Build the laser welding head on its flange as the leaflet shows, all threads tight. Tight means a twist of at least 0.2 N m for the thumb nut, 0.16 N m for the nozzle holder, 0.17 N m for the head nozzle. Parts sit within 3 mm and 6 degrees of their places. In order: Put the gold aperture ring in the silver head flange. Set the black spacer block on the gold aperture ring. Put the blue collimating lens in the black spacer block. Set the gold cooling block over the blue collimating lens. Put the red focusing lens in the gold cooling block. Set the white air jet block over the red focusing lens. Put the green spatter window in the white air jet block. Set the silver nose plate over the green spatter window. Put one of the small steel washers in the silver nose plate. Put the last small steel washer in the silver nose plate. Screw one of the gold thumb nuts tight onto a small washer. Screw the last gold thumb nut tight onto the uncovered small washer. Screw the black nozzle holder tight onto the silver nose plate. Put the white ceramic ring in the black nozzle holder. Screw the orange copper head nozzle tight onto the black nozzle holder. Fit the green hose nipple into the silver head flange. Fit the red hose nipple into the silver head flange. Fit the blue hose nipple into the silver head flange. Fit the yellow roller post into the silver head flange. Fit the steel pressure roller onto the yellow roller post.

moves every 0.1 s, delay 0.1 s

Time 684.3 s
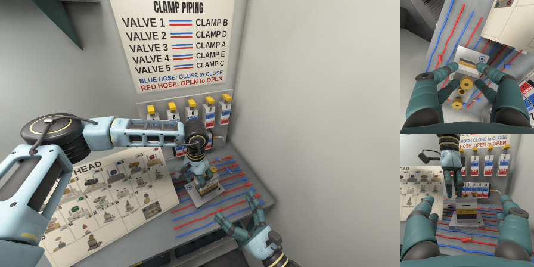C538 R529617301449493586586500551111t519434631i519566631m481566631r481434631e593605187 L497618327499600501423498564025t519520631i519479631m481479631r481521631e424551307

Lt500495500i500505500m500502500r500495500
Li500505500m500499500r500498500
Lt500495500i500505500r500500499
Lt500495500i500505500
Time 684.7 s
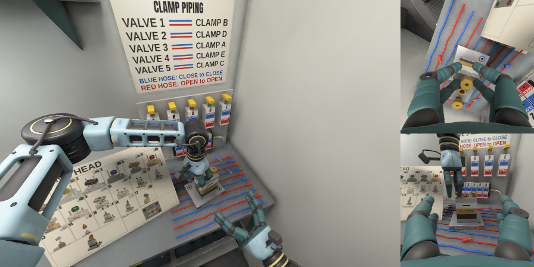C538 R529617301449493586586500551111t519434631i519566631m481566631r481434631e593605187 L497618327499600501423498564013t519514631i519485631m481478631r481519631e424552307

Lt500495500i500505500
Lt500495500i500505500
Lt500495500i500505500r500501500
Lt500495500i500505500
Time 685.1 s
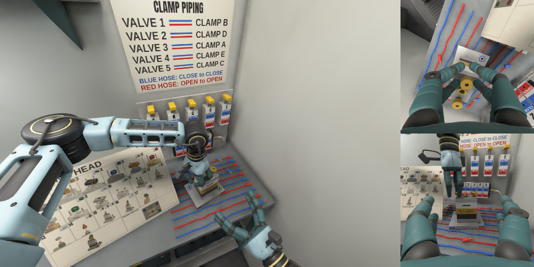C538 R529617301449493586586500551111t519434631i519566631m481566631r481434631e593605187 L497618327499600501423498564003t519509631i519490631m481478631r481520631e424552307

Lt500495500i500505500
Lt500498500i500503500m500501500
Lt500495497i500508496m500510497r500491498
Lt500498500i500504500m500505500r500496501
Lt500499500i500502499m500501500r500501500
Lt500492496i500513494m500512496r500489496
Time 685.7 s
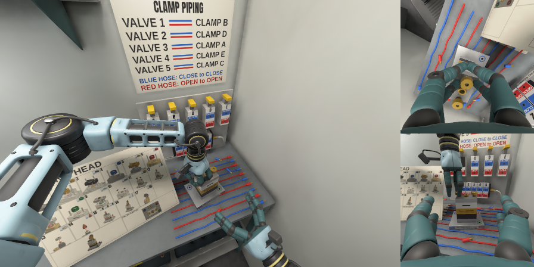C538 R529617301449493586586500551111t519434631i519566631m481566631r481434631e593605187 L497618327499600501423498564000t519505631i519494631m481481631r481518631e424551307

Lt500484491i500524485m500524489r500477489
Lt500480487i500530479m500531484r500470484
Lt500481488r500471485
Li500529480
Lt500482489
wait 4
L499499499500504500500
L499499500500509500500
L498499501500515500500
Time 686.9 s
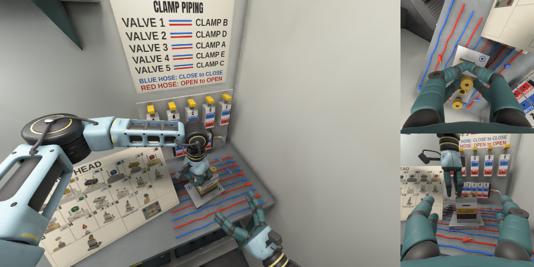C538 R529617301449493586586500551111t519434631i519566631m481566631r481434631e593605187 L497618327499600501425498566000t519504630i519494631m481482630r481517630e424552307

L497499501500520500500
L497499501500523500500
L496499502500525500500
L496499502500526500500
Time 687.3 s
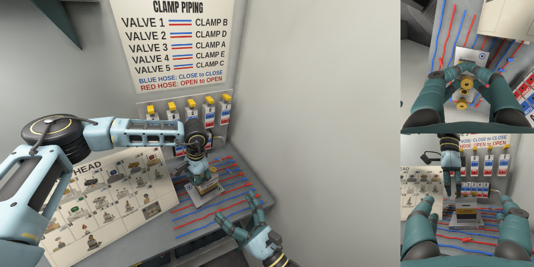C538 R529617301449493586586500551111t519434631i519566631m481566631r481434631e593605187 L497618328499600501439499579000t519504630i519494631m481482630r481517630e424552307

L497499502500526500500
L497499502500526500500
L497499502500526500500
L497499502500526500500
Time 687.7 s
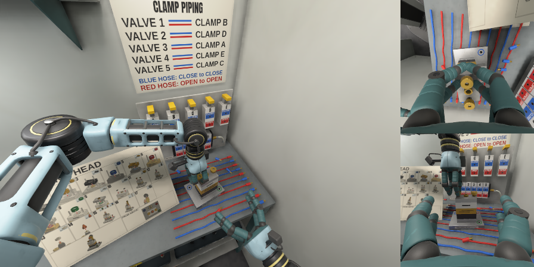C538 R529617301449493586586500551111t519434631i519566631m481566631r481434631e593605187 L497618329499600501463499593000t519504630i519494631m481482630r481517630e424552307

L497499502500526500500
L497499502500526500500
L497499503500526500500
L497499502500523500500e500497500
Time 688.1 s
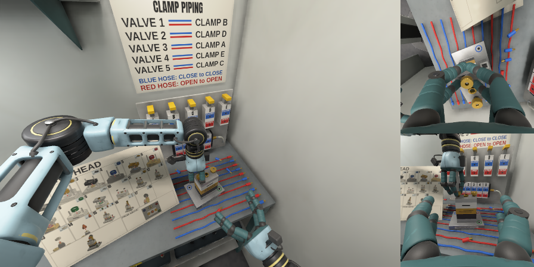C538 R529617301449493586586500551111t519434631i519566631m481566631r481434631e593605187 L496618330499600501490499599000t519504630i519494631m481482630r481517630e424553307

L497499502500518500500
L497499501501512500500
hold
hold
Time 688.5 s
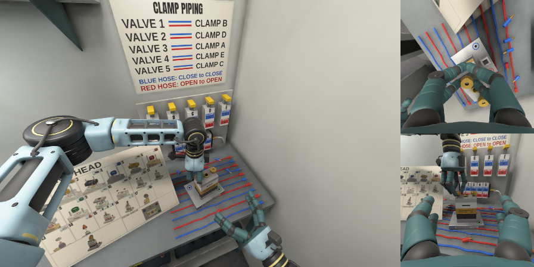C538 R529618301449493586586500551111t519434631i519566631m481566631r481434631e593605187 L496619330499600501508499600000t519504630i519494631m481482630r481517630e424553307

L497499500500501500500
hold
hold
hold
L497499500500507500500
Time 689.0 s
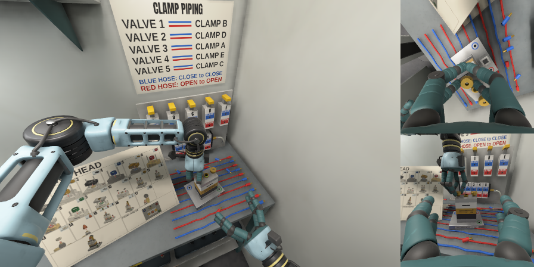C538 R529618301449493586586500551111t519434631i519566631m481566631r481434631e593605187 L496619331499600501510499600000t519504630i519494631m481482630r481517630e424553307

L497499501500514500500
L497499502500519500500
L497499503500521500500
L497500503500522500500
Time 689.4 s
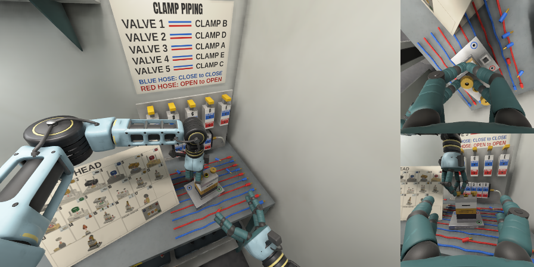C538 R529618301449493586586500551111t519434631i519566631m481566631r481434631e593605187 L496619331499600501523499597000t519504630i519494631m481482630r481517630e424553307

L497500503500523500500
L498500504500523500500
L498499504500523500500
L499499504500523500500
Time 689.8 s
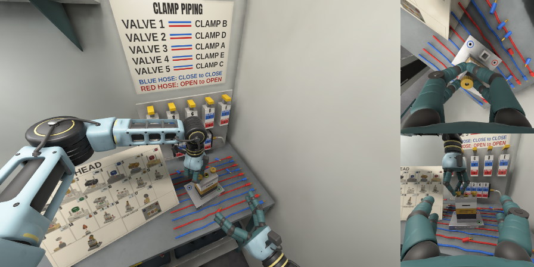C538 R529618301449493586586500551111t519434631i519566631m481566631r481434631e593605188 L496619332499600501546499589000t519504630i519494631m481482630r481517630e424553308

L500499503500522500500
L500499501500516500500
hold
L499499500
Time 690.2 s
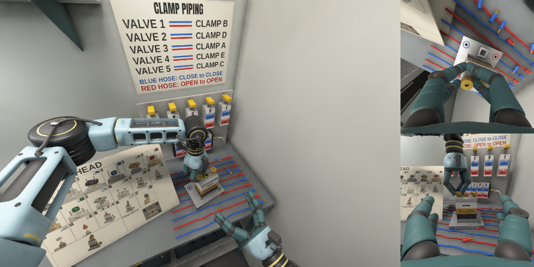C538 R529618301449493586586500551111t519434631i519566631m481566631r481434631e593605188 L497619333500600501564500577000t519504630i519494631m481482630r481517630e425554308

hold
hold
hold
L499499500500508500500
L500499501500514500500
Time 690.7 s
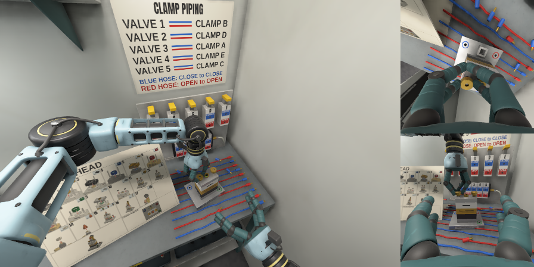C538 R529618301449493586586500551111t519434631i519566631m481566631r481434631e593605188 L497619333500600501565500576000t519504630i519494631m481482630r481517630e425554308

L501500501500520500500
L501500501500522499500
L502500501500523499500
L502500501500523500500
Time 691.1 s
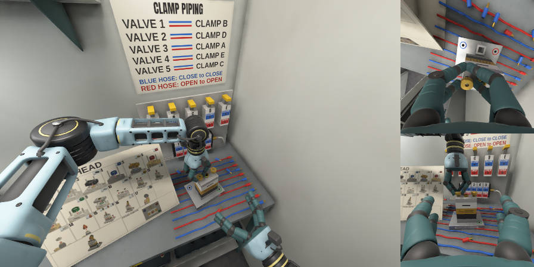C538 R529618301449493586586500551111t519434631i519566631m481566631r481434631e593605187 L498619333500600501578500562000t519504630i519494631m481482630r481517630e426554308

L502499500501523500500
L502499500501522500500
L502499500500516500500
L501499500500510500500
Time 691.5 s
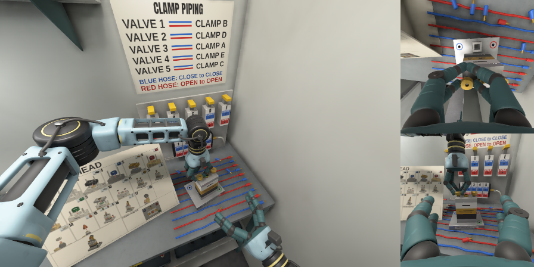C538 R529618301449493586586500551111t519434631i519566631m481566631r481434631e593605187 L499619334500600501592499540000t519504630i519494631m481482630r481517630e427554308

hold
L499500499
hold
hold
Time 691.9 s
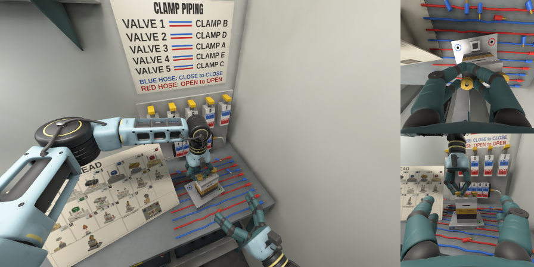C538 R529618301449493586586500551111t519434631i519566631m481566631r481434631e593605187 L499619334500600501593500537000t519504630i519494631m481482630r481517630e427554308

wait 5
L499500499500506500500
L500499500500512500500
L501500500500517500500
L502500500500519500500
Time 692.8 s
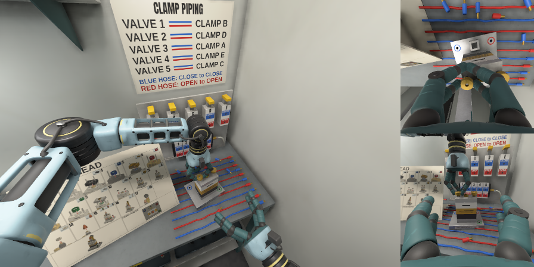C538 R529618301449493586586500551111t519434631i519566631m481566631r481434631e593605187 L499619334500600501596500529000t519504630i519494631m481482630r481517630e428554308

L502500499500520500500
L502500499500519500500
L501500499500515500500
hold
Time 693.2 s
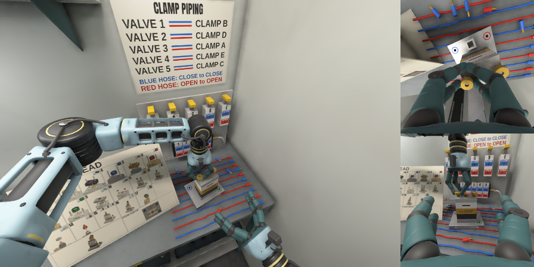C538 R529618301449493586586500551111t519434631i519566631m481566631r481434631e593605187 L500619334500600500600500508000t519504630i519494631m481482630r481517630e429555308

hold
hold
hold
hold
L500500499500508500500
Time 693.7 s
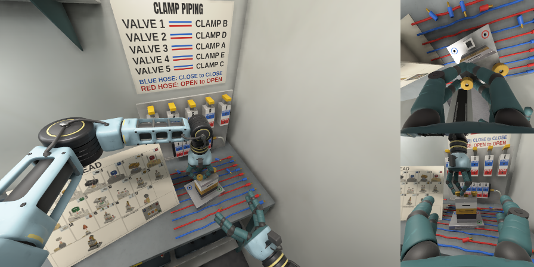C538 R529618301449493586586500551111t519434631i519566631m481566631r481434631e593605187 L500619334500600500600500506000t519504630i519494631m481482630r481517630e429555308

L501500499500514500500
L502500499500520500500
L502500499500521499500
L501500499500516499500
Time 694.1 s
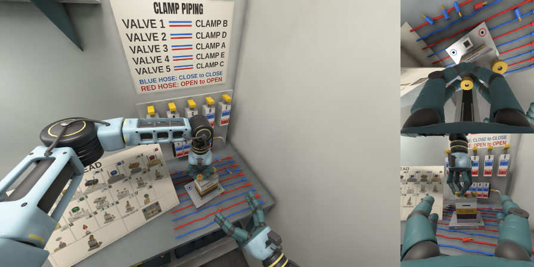C538 R529618301449493586586500551111t519434631i519566631m481566631r481434631e593605187 L501619334500600500600500490000t519504630i519494631m481482630r481517630e429555309

hold
L499500499501505500500
L499500499
hold
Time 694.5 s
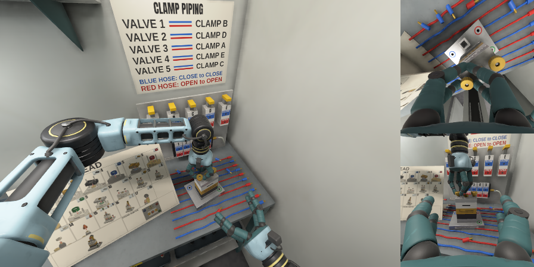C538 R529618301449493586586500551111t519434631i519566631m481566631r481434631e593605187 L501619334501600501598499482000t519504630i519494631m481482630r481517630e429555309

L499500499500501500500
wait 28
Li500529481r500472486
Lt500490494i500519488m500522490r500479491
L499499499t500506499i500500497m500508497r500493498
Lt500516501i500486500m500497500r500503500
L499499499t500516502i500484501m500496501r500504501
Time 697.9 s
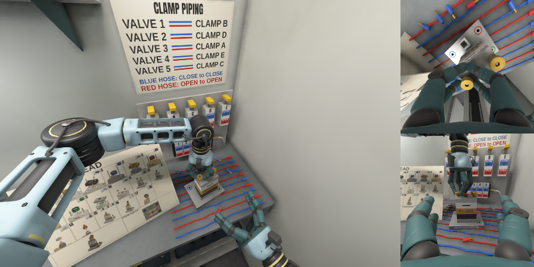C538 R529618301449493586586500551111t519434631i519566631m481566631r481434631e593605187 L501619334501600500598499482000t519507629i519494629m481481630r481518630e430555309

Lm500496501r500504501
Lr500503501
Lt500502500m500499500r500501500
hold
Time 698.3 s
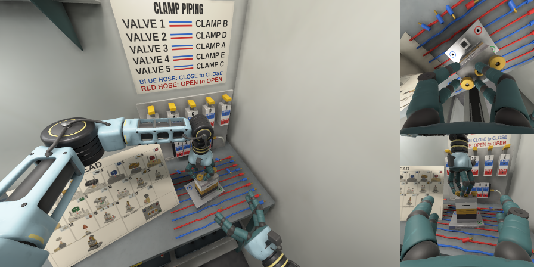C538 R529618301449493586586500551111t519434631i519566631m481566631r481434631e593605187 L501619334501600500598499482027t519522631i519479631m481478631r481522631e430555309

L500495499i500499500
L500490499
L499482499
L498476498500499500500t500501500i500499500r500501500
L497475496500494500500e497486498
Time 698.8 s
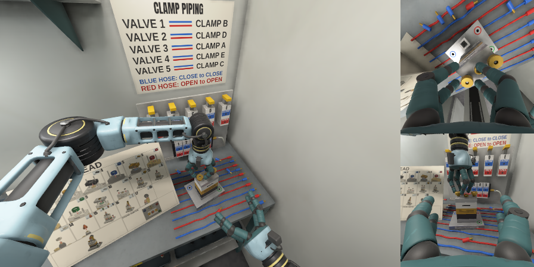C538 R529618301449493586586500551111t519434631i519566631m481566631r481434631e593605187 L501614334501600500598499482028t519522631i519478631m481478631r481522631e429553308

L496478494500489500500t500502500i500498500m500498500r500502500
L493483492500483500500t500501500r500501500
L492486490500479500500t500502500i500498500m500498500r500502500
L491489489500477500500
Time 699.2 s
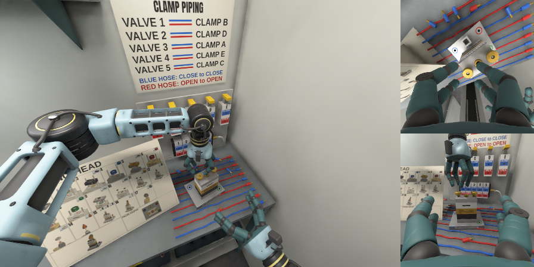C538 R529616301449493586586500551111t519434631i519566631m481566631r481434631e593605187 L500608333501600501600499494031t519524631i519476631m481476631r481524631e427548308

L491489489500477500500t500502500i500498500m500498500r500502500
L491489489500477500500
L491489489500476500500t500502500i500498500m500498500r500502500
L491490488499476500500i500498500m500498500
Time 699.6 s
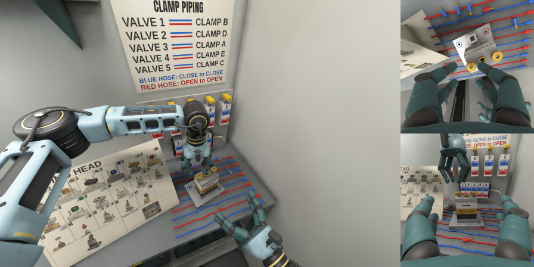C538 R529616301449493586586500551111t519434631i519566631m481566631r481434631e593605187 L497604329501600501598499519035t519526631i519475631m481475631r481525631e424547306

L491490488499476500500t500502500i500498500m500498500r500502500
L491489488500476500500i500498500m500498500r500502500
L491489488500476500500t500502500i500498500m500498500r500503500
L491489488500476500500i500498500m500498500r500502500
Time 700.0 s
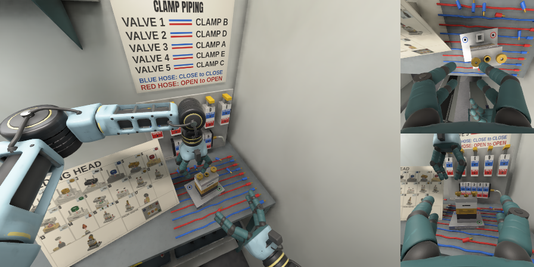C538 R529616301449493586586500551111t519434631i519566631m481566631r481434631e593605187 L495601326501600501590499544039t519528631i519473631m481473631r481527631e420545305

L491489488499477500500t500502500i500498500m500498500r500502500
L491489488500477500500i500498500m500498500
L491489489500477500500t500502500i500498500m500497500r500502500
L491490488500476500500i500498500m500498500r500502500
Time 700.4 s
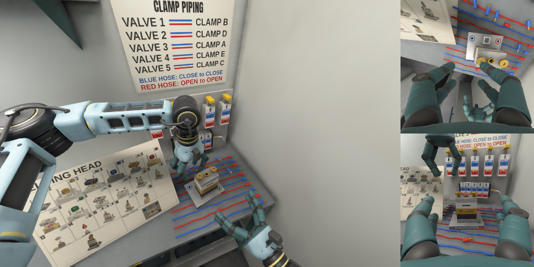C538 R529616301449493586586500551111t519434631i519566631m481566631r481434631e594605187 L492598323501600502576498565043t519530631i519471631m481471631r481529631e417543304

L491490488499476500500t500502500i500497500m500498500r500503500
L491490488499476500500i500498500m500498500r500502500e492491495
L492490488500477501500t500502500i500498500m500498500r500502500
L492490488500477501500i500498500m500498500r500502500
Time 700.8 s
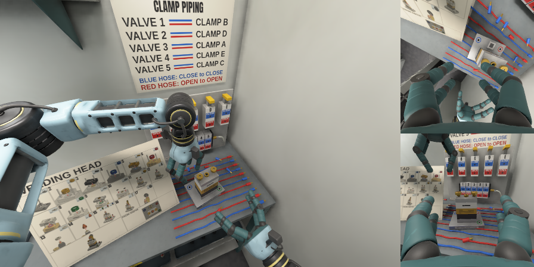C538 R529617301449493586586500551111t519434631i519566631m481566631r481434631e593605187 L489595320500600501557499582047t519532631i519468631m481468631r481532631e414542302

L493490488500478500500t500502500i500498500m500498500r500502500
L493491490500480500500
L494492491500483500500
L495494493499487500500i500499500m500499500r500501500
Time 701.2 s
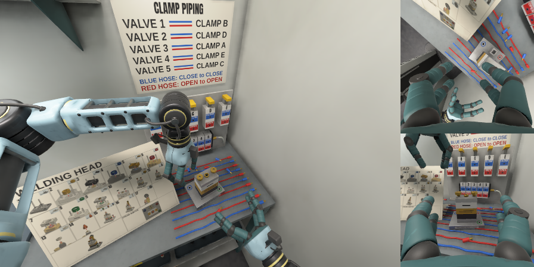C538 R529617301449493586586500551111t519434631i519566631m481566631r481434631e593605188 L487593316500600502534498594051t519533631i519467631m481467631r481533631e412540300

L496495495499490500500
hold
hold
hold
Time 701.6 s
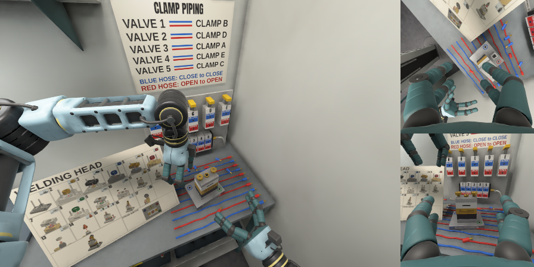C538 R529617301449493586586500551111t519434631i519566631m481566631r481434631e593605188 L486592315500600501526499597051t519534631i519466631m481466631r481534631e411540300

hold
hold
B496505500
B489513500
B481522500
